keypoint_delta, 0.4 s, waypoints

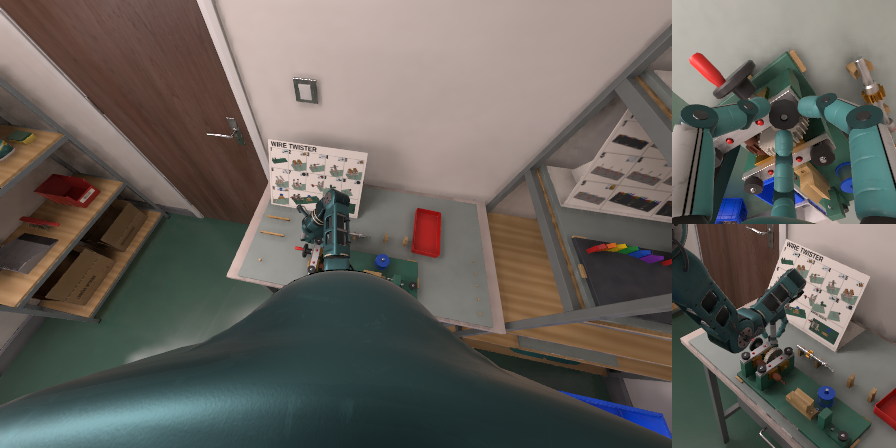R -67 784 378, 1 100 -1, 98 0 22, 32, tips 0 -24 151, 21 12 151, -21 12 152. Base. Camera 912, 0 87 50, 100 0 0

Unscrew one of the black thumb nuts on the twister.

R500500499500501540497501462t500497501i502501501m499501501 B500500500
